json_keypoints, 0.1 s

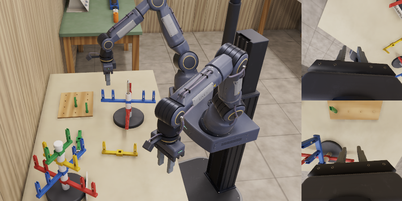R 455 -305 152, 0 0 -100, -16 -99 0, 33. L 468 438 271, 0 0 -100, 31 -95 0, 34. Base. Camera 818 1098 1071, -32 -74 -59, -92 38 3
{"right": {"points": [454.7, -305.8, 271.7, 458.9, -279.4, 151.8, 450.6, -331.4, 151.6]}, "left": {"points": [467.7, 437.9, 391.4, 476.2, 412.3, 271.5, 459.4, 463.5, 271.4]}, "base": [0.0, 0.0, 0.000]}

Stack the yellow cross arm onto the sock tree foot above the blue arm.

{"right": {"points": [454.6, -305.9, 271.8, 458.8, -279.5, 151.8, 450.5, -331.5, 151.7]}, "base": [0.0, 0.0, -0.004]}
